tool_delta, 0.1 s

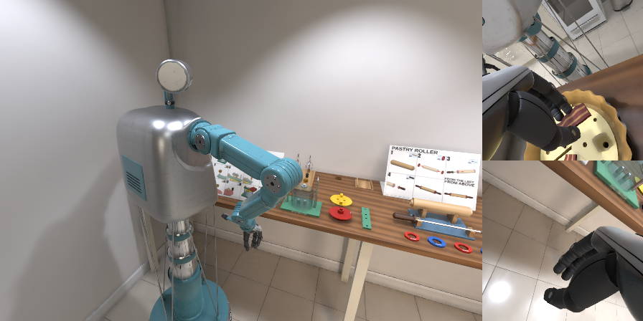R 35 726 798, -12 98 -13, 67 18 72, 24, tips 15 27 125, 21 67 126, 4 67 125. L -351 637 1387, 1 100 0, -8 0 100, 20, tips 15 -30 124, 21 -64 125, 4 -64 125. Base. Camera 1585, 0 38 92, 100 1 0

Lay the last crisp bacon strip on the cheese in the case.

R500500500500500500501t500500500m500500500 L500500502500500500485t501490497i500508498m500503499 B500500500
